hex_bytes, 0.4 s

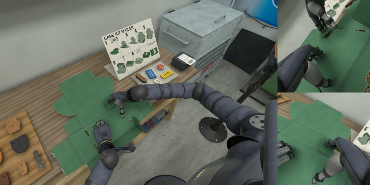R -96 681 440, -20 97 -16, -66 -1 75, 96, tips 15 -12 123, 21 106 124, 4 106 125, -13 107 121, -28 103 103. L -148 732 318, -28 91 32, 19 38 -91, 75, tips 14 0 124, 21 -90 125, 4 -91 125, -12 -92 122, -27 -90 109. Base. Camera 1578, 3 78 63, 100 -4 0

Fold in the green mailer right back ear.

80080080080080080000080080080080080080080080080080080080080080080080080080080080080041F8037F1804800800800800800800800800800800800800800800800
